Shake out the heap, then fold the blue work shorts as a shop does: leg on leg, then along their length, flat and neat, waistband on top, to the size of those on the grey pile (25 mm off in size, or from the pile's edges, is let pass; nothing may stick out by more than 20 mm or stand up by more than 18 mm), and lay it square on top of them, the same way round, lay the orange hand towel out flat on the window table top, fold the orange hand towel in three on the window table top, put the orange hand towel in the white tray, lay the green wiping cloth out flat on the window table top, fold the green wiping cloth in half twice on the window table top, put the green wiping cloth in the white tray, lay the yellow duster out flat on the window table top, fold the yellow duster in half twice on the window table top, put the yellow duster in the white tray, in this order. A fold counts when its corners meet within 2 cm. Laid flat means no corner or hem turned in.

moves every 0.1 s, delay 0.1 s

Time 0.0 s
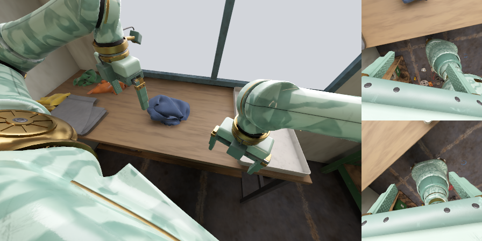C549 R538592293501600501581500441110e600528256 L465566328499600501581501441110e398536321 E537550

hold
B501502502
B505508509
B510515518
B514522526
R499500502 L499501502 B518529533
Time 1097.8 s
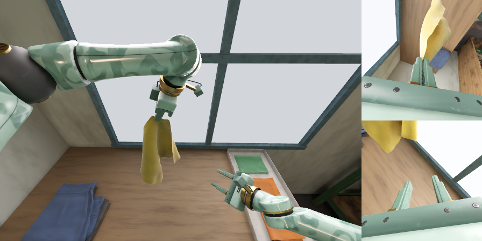C537 R536628322444545570550451571043e627583248 L482567341463590520499522402002e435518305 E500538

R473500497502512513505e468539479
R476499499502511513500
R478499501503511514496
R479498502503511514500
R479498501503511514500
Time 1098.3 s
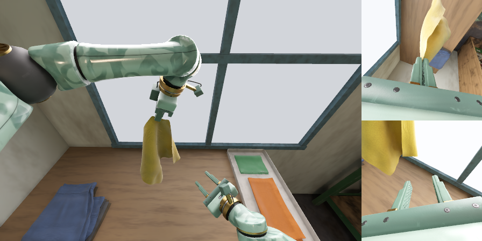C537 R522628322451529582575465556044e610603237 L482567341463591520499522402002e435518305 E500538

R479498502503511514500
R479498501503511514500e450520473
R479499501504511513500
R480500500504511513500
R480500499503511514500e449506478
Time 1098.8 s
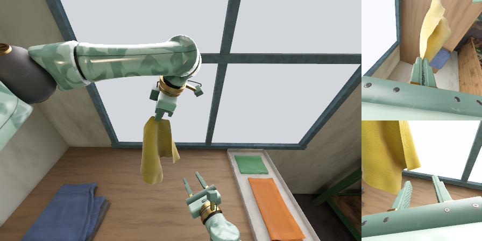C537 R511628323464513592591483538044e584615222 L482567341463591520499522402002e435518305 E500538

R480500501503510512500
R477500506504510510500
R477500511505509507500
R479499512505506504500
R484499509503504502500e486502517
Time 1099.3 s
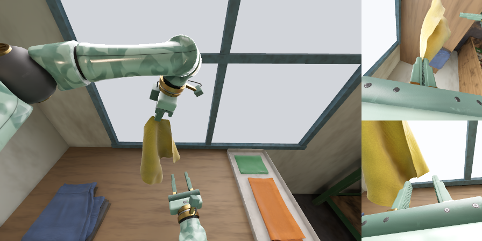C537 R499628326479501598598499521044e560617218 L482567341463590520499522402002e435518305 E500538

R492499504
hold
hold
hold
hold
hold
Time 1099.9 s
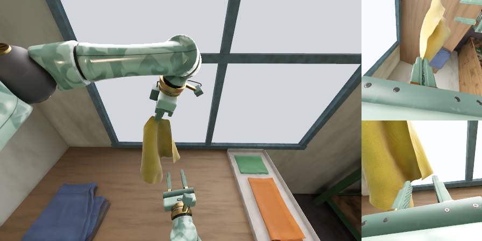C537 R496628328482499598598500518044e556618223 L482567341463591520499522402002e435518305 E500538

hold
hold
hold
R500500503
R499500506e502501509
R499500509500501500500
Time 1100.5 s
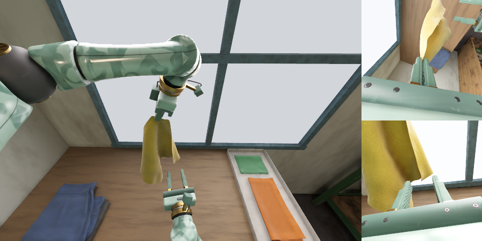C537 R496628329482499598598500518044e556618223 L482567341463591520499522402002e435518305 E500538

R500500512e501501515
R499499513
R499500513500501499500e500500516
R498500513
R498499514e499500516
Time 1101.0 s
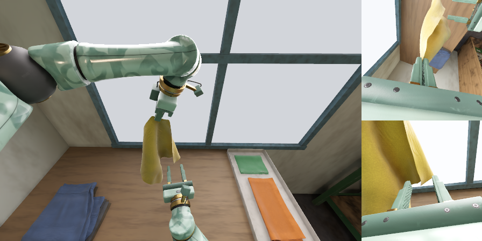C537 R495628336484499599599499516044e556618231 L482567341463590520499522402002e435518305 E500538

R499499515500501500500
R499500514
R499499514
R499500513e499498515
R499500511500501500500
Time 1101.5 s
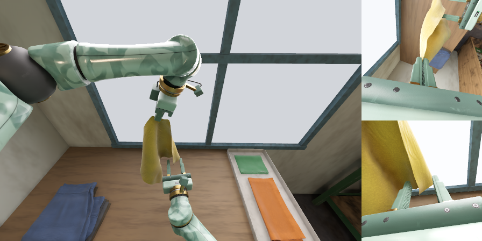C537 R494628343485499599599499515044e555618238 L482567341463591520499522402002e435518305 E500538

R500500508
R500500504
hold
hold
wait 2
R500499500500500500497e502500503
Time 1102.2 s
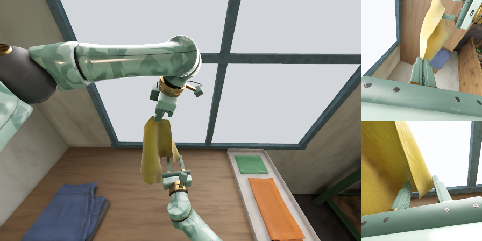C537 R494628346485499599599499514044e554617242 L482568341463591520499522402002e435518305 E500538

R501499500500501500489
R501499500500502500500e502500505
R501500500500503500492
R501500500500503500500e499500505
R500499500500503500492
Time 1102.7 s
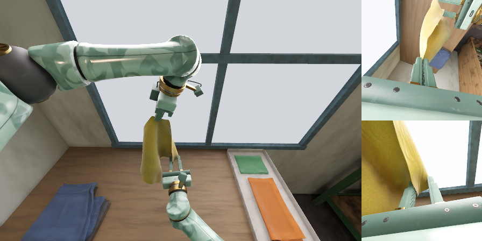C537 R495628347488499599599499512025e554617244 L482567341463591520499522402002e435518305 E500538

R501499500500503500500e500499505
R501499500500503500491
R501500500500503500500e499499504
R500500500500503500500
R500499500500502500497
